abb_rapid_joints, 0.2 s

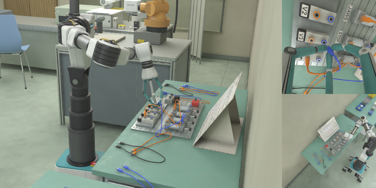R joints 91 50 -108 139 60 -86 113, 475 -165 98, 26 -12 -96, 90 -34 29, 10, tips 0 -11 199, 11 5 200, -9 6 199. Torso joints 346. Base. Camera 688 -1800 787, -16 92 -36, 98 19 3
MoveAbsJ [91.2,50.1,-107.5,138.7,60.2,-86.0,113.2], vmax, fine, tool0;
g_MoveTo 10.0;
Set_thumb [0.0,-11.0,198.7];
Set_index [10.7,5.5,199.6];
Set_middle [-9.1,6.4,199.5];
Set_torso [346.0];
Set_base [0.0,0.0,0.0];

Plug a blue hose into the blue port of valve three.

MoveAbsJ [90.5,50.1,-108.0,138.5,59.2,-85.8,113.4], vmax, fine, tool0;
g_MoveTo 0.0;
Set_thumb [0.0,-8.1,197.7];
Set_index [3.7,2.5,196.5];
Set_middle [-1.8,2.7,196.7];
Set_base [0.0,-0.1,0.0];
